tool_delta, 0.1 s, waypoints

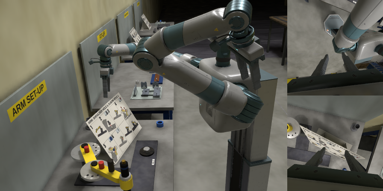R -270 636 1498, -9 100 0, 3 1 100, 82. L 339 352 852, 33 90 30, -29 -21 93, 56. Base. Camera 985, -3 41 91, 100 7 0

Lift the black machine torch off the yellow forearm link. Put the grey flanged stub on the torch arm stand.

R527527529499504507500 L507548494492495497500 B500500500
